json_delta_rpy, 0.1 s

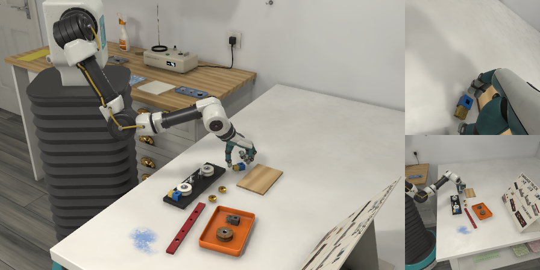R 550 -268 36, 0 0 -100, 93 37 0, 52, tips 15 13 124, 24 80 125, 7 80 126, -10 41 66, -21 39 60. Base. Camera 364 -1542 825, 4 88 -47, 100 -4 1

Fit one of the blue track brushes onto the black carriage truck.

{"arm": {"position": {"x": 0.0, "y": -0.1, "z": -3.4}, "rotation": {"roll": 0.0, "pitch": 0.1, "yaw": -0.5}}}
